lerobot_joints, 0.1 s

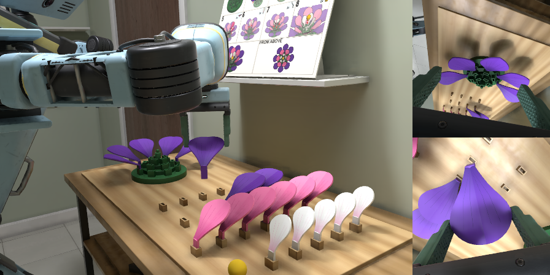R joints 118 66 -80 119 94 -96 2, 440 -311 167, 2 2 -100, -78 62 0, 82. L joints 106 64 -58 127 108 -85 -21, 401 203 225, 2 -44 -90, 100 8 -2, 110. Torso joints 379. Base. Camera 4 -1014 351, 52 83 -21, 84 -53 -4
{"right_j1.pos": 117.8, "right_j2.pos": 65.6, "right_j3.pos": -80.1, "right_j4.pos": 119.2, "right_j5.pos": 93.7, "right_j6.pos": -96.5, "right_j7.pos": 2.3, "right_grip.pos": 75, "left_j1.pos": 105.8, "left_j2.pos": 63.6, "left_j3.pos": -58.2, "left_j4.pos": 127.0, "left_j5.pos": 108.1, "left_j6.pos": -85.2, "left_j7.pos": -20.7, "left_grip.pos": 100, "t1.pos": 378.8, "forward.pos": 0.0, "left.pos": 0.0, "turn_left.pos": 0.0}

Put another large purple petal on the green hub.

{"right_j1.pos": 116.6, "right_j2.pos": 62.6, "right_j3.pos": -78.5, "right_j4.pos": 121.8, "right_j5.pos": 94.8, "right_j6.pos": -96.8, "right_j7.pos": -16.7, "right_grip.pos": 66, "left_j1.pos": 105.8, "left_j2.pos": 63.6, "left_j3.pos": -58.2, "left_j4.pos": 127.0, "left_j5.pos": 108.1, "left_j6.pos": -85.2, "left_j7.pos": -20.7, "left_grip.pos": 100, "t1.pos": 378.9, "forward.pos": -0.1, "left.pos": -0.1, "turn_left.pos": 0.0}
